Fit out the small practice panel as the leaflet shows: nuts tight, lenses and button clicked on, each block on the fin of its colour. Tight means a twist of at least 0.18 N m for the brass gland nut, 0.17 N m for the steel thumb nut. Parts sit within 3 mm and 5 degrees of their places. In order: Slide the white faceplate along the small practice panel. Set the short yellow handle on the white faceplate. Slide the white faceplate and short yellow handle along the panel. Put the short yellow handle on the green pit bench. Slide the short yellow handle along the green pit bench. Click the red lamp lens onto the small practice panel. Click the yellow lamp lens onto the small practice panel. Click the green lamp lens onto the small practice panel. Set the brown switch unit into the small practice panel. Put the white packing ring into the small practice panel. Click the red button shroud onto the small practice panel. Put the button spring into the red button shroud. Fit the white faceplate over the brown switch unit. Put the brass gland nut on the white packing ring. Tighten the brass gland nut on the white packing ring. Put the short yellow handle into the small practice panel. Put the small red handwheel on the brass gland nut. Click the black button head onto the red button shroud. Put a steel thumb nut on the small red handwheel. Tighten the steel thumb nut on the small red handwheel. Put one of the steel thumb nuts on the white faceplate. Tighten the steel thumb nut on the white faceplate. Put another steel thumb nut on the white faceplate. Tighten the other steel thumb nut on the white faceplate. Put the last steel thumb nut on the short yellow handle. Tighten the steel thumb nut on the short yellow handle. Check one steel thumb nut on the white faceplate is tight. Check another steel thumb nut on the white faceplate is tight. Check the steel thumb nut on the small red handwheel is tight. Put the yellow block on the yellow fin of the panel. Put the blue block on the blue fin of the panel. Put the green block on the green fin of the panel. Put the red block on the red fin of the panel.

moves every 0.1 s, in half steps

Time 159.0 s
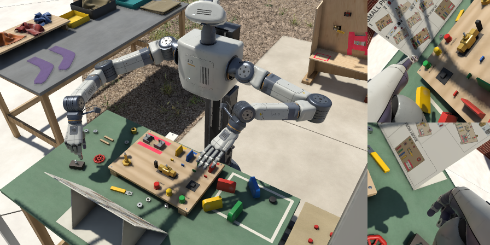C541 R375767511501600500501500400033t515514624i515579625m507544574r490540566l479539559e394725614 L528751485500600499582500558096t517531614i527357597m504346602r482355597l462377585e629714515

R412536514500504503500
R444538510
R474534505
R496518498
hold
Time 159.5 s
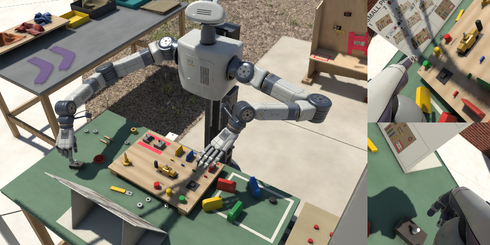C541 R366774513500600500500500400033t515514624i515579625m507544574r490540566l479539559e395727611 L528751485500600499582500558096t517531614i527357597m504346602r482355597l462377585e629714515

R502500499
hold
hold
R500508500500510500500t500502500i500498500
R501516502500520500500t501507499i501493499m500500499r500500498l500500499
R501520502500526500500t500502500i500498500m500499500r500500499l500500501
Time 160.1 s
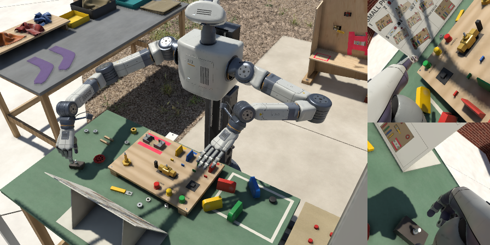C541 R366775513500600500493500400029t515516624i515577625m507544574r490540566l479539559e395728612 L528751485500600500582500558096t517531614i527357597m504346602r482355597l462377585e629714515

R502522499499524498500t500506500i500495500m500499499r500500499l500500499e497502512
R499534498500516500500t500501500i500499500m500500501r500500501l500500501
R497546500t500499500i500501500
R500548500t500498500i500502500
R500538500
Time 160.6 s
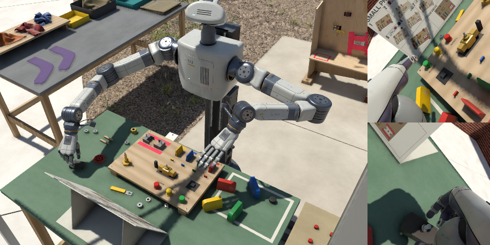C541 R366784513500600500482500402026t515518624i515575625m507544574r490540566l479539560e396731613 L528751485500600500582501558096t517531614i527357597m504346602r482355597l462377585e629715515

R501524502
R500514500
hold
hold
hold
Rt500505500i500496500
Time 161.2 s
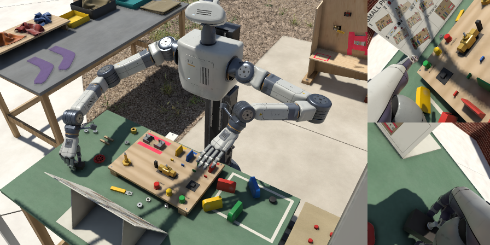C541 R366788513500600500482500402027t515518624i515575625m507544574r490540566l479539560e396732613 L528751485500600500582500558096t517531614i527357597m504346602r482355597l462377585e629715515

hold
Rt500505500i500496500
Rt500504500i500496500
Rt500504500i500496500
Rt500504500i500498500
R500498500t500503499i500497499l500500499
